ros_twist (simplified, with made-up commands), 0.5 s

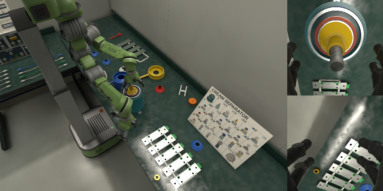R 97 -642 987, 0 0 -100, 86 51 0, 79, tips 19 -47 147, 18 48 147, -18 48 147, -18 -48 147. L 296 -376 982, 0 0 -100, 100 0 0, 126, tips 18 73 147, 18 -74 147, -18 -73 147, -18 74 147. Base. Camera -102 -1126 1919, 35 54 -77, 83 -56 -2

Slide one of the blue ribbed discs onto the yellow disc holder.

right_twist: {linear: {x: 0.000, y: 0.000, z: 0.000}, angular: {x: 0.00, y: 0.00, z: 0.00}}
right_gripper: {position: 0.079}
right_thumb: {thumb_x: 0.000, thumb_y: 0.000, thumb_z: 0.000}
right_index: {index_x: 0.000, index_y: 0.000, index_z: 0.000}
right_middle: {middle_x: 0.000, middle_y: 0.000, middle_z: 0.000}
right_ring: {ring_x: 0.000, ring_y: 0.000, ring_z: 0.000}
left_twist: {linear: {x: 0.001, y: 0.000, z: 0.068}, angular: {x: 0.00, y: 0.00, z: 0.00}}
left_gripper: {position: 0.099}
left_thumb: {thumb_x: 0.000, thumb_y: -0.033, thumb_z: 0.001}
left_index: {index_x: 0.000, index_y: 0.036, index_z: 0.001}
left_middle: {middle_x: 0.000, middle_y: 0.035, middle_z: 0.001}
left_ring: {ring_x: 0.000, ring_y: -0.036, ring_z: 0.001}
cmd_vel: {linear: {x: 0.000, y: 0.000}, angular: {z: 0.000}}
